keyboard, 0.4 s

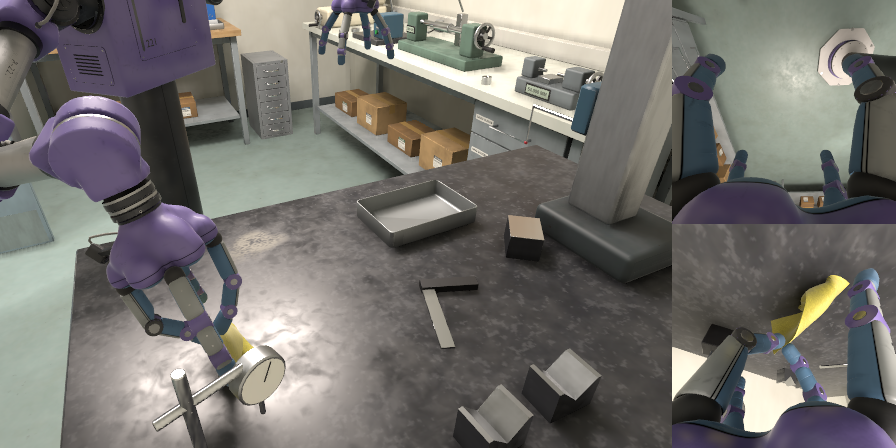R -174 433 434, 35 93 -14, 84 -25 48, 0, tips 0 -11 176, 123 0 175, 0 9 174, -116 0 177. L 52 285 1430, 0 100 0, -39 0 -92, 195, tips 0 110 179, 110 0 179, 0 -110 179, -110 0 179. Camera 528, -1 53 85, 100 2 0

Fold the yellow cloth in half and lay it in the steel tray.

R> a13 f9 s5 i4 e13 j1
